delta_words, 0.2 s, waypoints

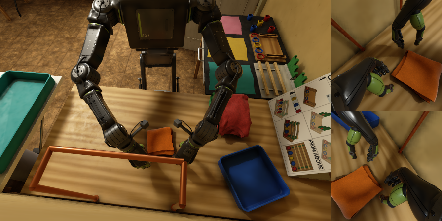R -87 747 224, 10 92 37, 52 27 -81, 36, tips 15 21 124, 21 72 125, 4 72 125, -12 73 121, -27 75 109. L 59 753 237, -14 91 38, 45 -28 85, 35, tips 15 -22 125, 21 -72 125, 4 -72 125, -13 -73 122, -28 -75 110. Base. Camera 812, 0 86 52, 100 0 0

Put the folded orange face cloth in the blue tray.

R left 9 up 15 away 6 tipnear 4 tipright 1 open 1t500500500i500500500m500500500r500500500l500500500 L right 5 up 15 away 4 tipnear 4 open 1t500500500i500501500m500500500r500500500l500500500 B500500500
